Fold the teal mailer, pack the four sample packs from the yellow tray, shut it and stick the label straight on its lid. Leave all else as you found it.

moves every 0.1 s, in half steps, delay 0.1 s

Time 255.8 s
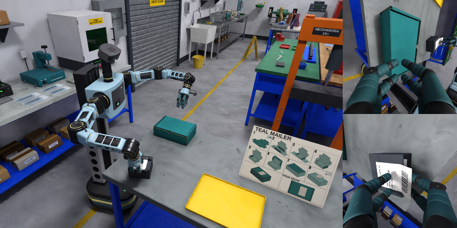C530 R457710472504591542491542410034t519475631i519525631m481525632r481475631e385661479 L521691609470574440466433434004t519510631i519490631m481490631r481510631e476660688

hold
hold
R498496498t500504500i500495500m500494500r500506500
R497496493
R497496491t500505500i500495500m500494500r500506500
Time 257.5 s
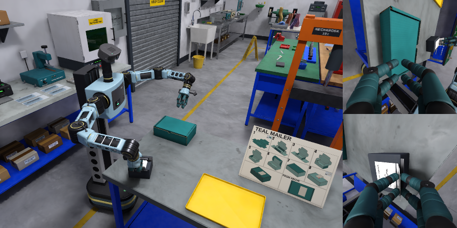C530 R457709470504591542491542410000t519492631i519507631m481507632r481492632e386661479 L521691609470574440466433434004t519510631i519490631m481490631r481510631e476660688

Rt500502499i500494497m500493497r500508497
Rt500505497i500489494m500488494r500513494
Rt500507496i500486493m500485493r500515493
Rm500486493
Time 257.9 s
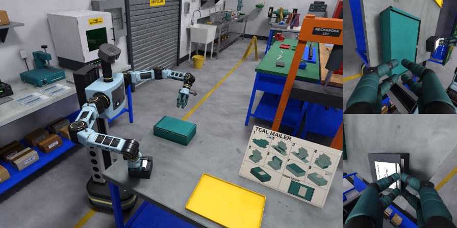C530 R457709470504591542491542410000t519493631i519506631m481506631r481494631e386661479 L521691609470574440466433434004t519510631i519490631m481490631r481510631e476660688

R497492504m500487494
R499480506
R499466510
R500454516
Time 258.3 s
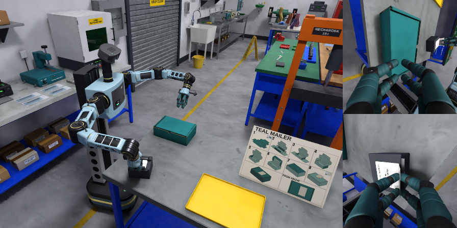C530 R457708470504591542491542410000t519494630i519505631m481506631r481494631e386661479 L521691609470574440466433434004t519510631i519490631m481490631r481510631e476660688

R500444524
R501434535
R502426541
R504420541
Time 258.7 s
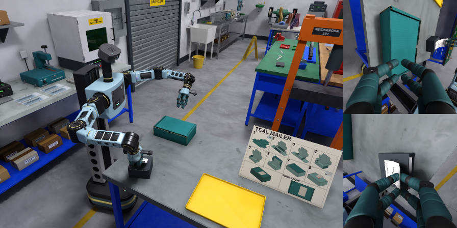C530 R458699474504591542491542410000t519494630i519505630m481506631r481494631e385660479 L521691609470574440466433434004t519510631i519490631m481490631r481510631e476660688

R511416546494502501500
R523410562479506503500
R538420587473510504500e536470503
R554446613477516503500e544468505
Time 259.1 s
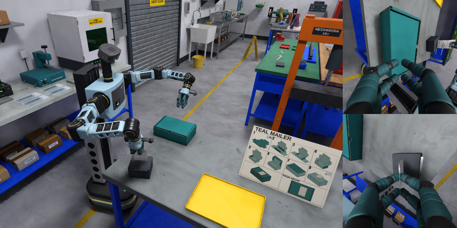C530 R459687480504592538490538408000t519494630i519505630m481506631r481494631e386658479 L521691609470574441466433434004t519510631i519490631m481490631r481510631e476660688

R565474633490518502500
R571492644498522502500
R575498649502522500500
R578498651502522498500
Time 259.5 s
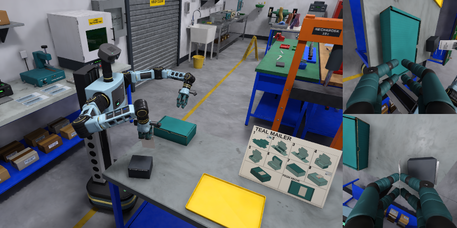C530 R471680503505596528478528407000t519494630i519505630m481506631r481494631e397652481 L521691609470574440466433434004t519510631i519490631m481490631r481510631e476660688

R576498653502522498500e587472527
R574498655502522498500e592466536
R572498652502522498500
R571498650502522498500
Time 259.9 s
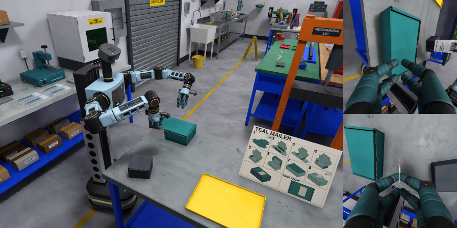C530 R484680528509596527467528410000t519494630i519505630m481506631r481494631e412647486 L521691609470574440466433434004t519510631i519490631m481490631r481510631e476660688

R571500644502522498500
R572502640502520498500
R571506634502518498500e593478581
R570508628502512498500e586482586
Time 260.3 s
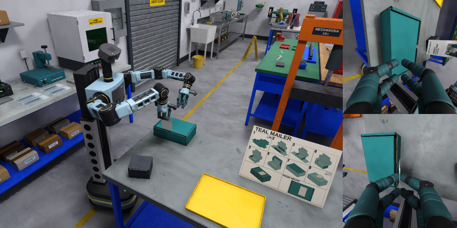C530 R494680549511596525457528414000t519494630i519505630m481506631r481494631e425643494 L521691609470574440466433434004t519510631i519490631m481490631r481510631e476660688

R565510617502508498500e578488588
R562512612e570494589
R559516608
R555518607
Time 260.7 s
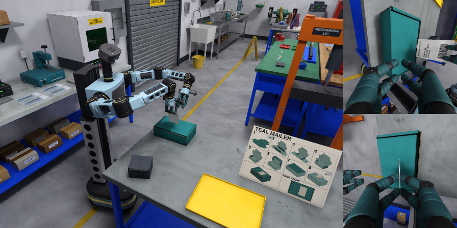C530 R507681571512596525452528417000t519494630i519505630m481506631r481494631e441640513 L521691609470574440466433434004t519510631i519490631m481490631r481510631e476660688

R545516592
R528510559
hold
R503502505
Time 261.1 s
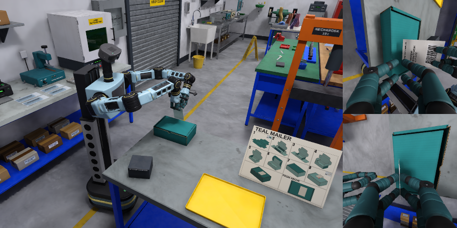C530 R514684585512596525452528417000t519494630i519505630m481506631r481494631e447641524 L521691610470574440466433434004t519510631i519490631m481490631r481510631e476660688

hold
R498500498500500498500
R498502500
R496508497i500489495m500486493
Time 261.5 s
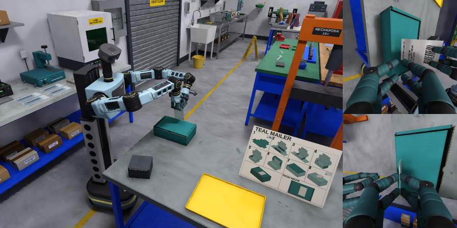C530 R514684585513596526452529417000t519494630i519505630m481506631r481494631e447641524 L521691609470574440466433434004t519510631i519490631m481490631r481510631e476660688

R496518497
R495528495500498500500
R495532495
R490534488
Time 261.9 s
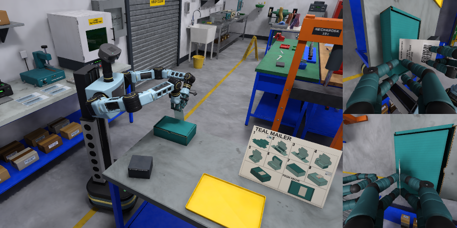C530 R514687585513596526453529417000t519494630i519505631m481506631r481494631e447643523 L521691609470574440466433434004t519510631i519490631m481490631r481510631e476660688

R487534478
R479536466
R474540456 L497502495
R474544458 L492522473
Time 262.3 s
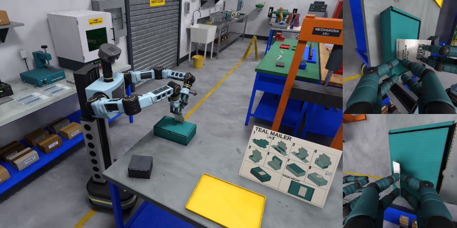C530 R512693582513596526453529416000t519494630i519506631m481506631r481494631e445645517 L521691609470574440466433434004t519510631i519490631m481490631r481510631e476660688

R477546462 L484546443500502500500
R482548471 L480566420500504500500
R485548476 L477574412500504500500
R489546480 L478568418
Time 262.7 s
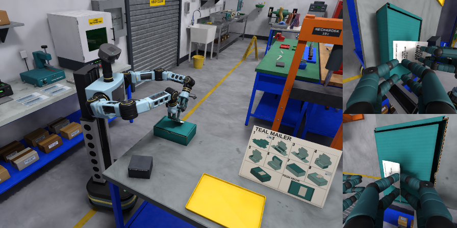C530 R509700576513596526453529416000t519494630i519506631m481506631r481494631e443648512 L520697602469574441465433434004t519510631i519490631m481490631r481510631e477662684

R492542487 L482560429500502498500
R493528493 L489548454
L494540475
L495526493
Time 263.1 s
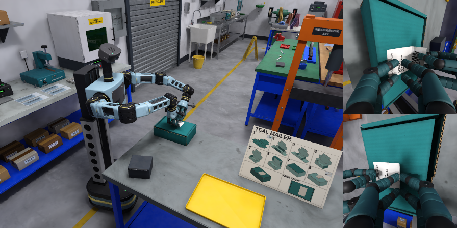C530 R508707573513596526453529416000t519494630i519505631m481506631r481494631e442651509 L517709589468575442464433435004t519510631i519490631m481490631r481510631e479667676

L496514499i500499500m500499500
hold
Li500494502m500494502
Li500493503m500493503
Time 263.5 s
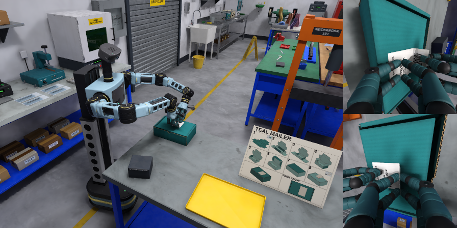C530 R508708574513596526453529416000t519494630i519506631m481506631r481494631e442651509 L517711589468575441464433435000t519510631i519495629m481495629r481510631e479668676

Li500492503m500492503
Rt500503498i500493497m500492496r500508496 Li500491504m500491503
Rt500501500i500499500m500499500r500501500 Li500490504m500490504
Rt500498500i500502500m500502500r500498500 Li500489504m500489504
Rt500496500i500504500m500504500r500496500 Li500488504m500489504
R498500500t500490500i500510499m500511499r500489499 Lm500488504
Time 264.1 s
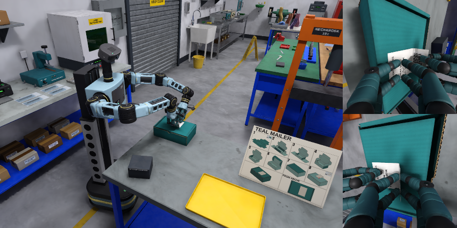C530 R508708573513596526453529416000t519493630i519507631m481507631r481493632e442651509 L517711589468575441464433435000t519510631i519494629m481494629r481510631e479668676

Rt500485500i500516499m500518499r500484499 Li500487505m500487504
Rt500489501i500513500m500518499r500487500
Rm500515498 Li500486505m500486504
Rt500498500m500511498
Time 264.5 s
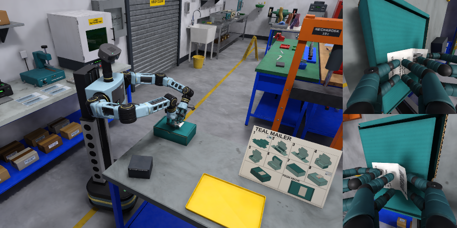C530 R508708574513596526453529416025t519479631i519520631m481521631r481480631e442651510 L517710589468574441464433435001t519510631i519493630m481493630r481510631e479668676

Rm500509499 Li500485505m500485505
R495496493498498500500 Li500485505
R494496489496498501500m500505500 Li500484505m500485505
R491498482491498505500m500503501 Lm500485505
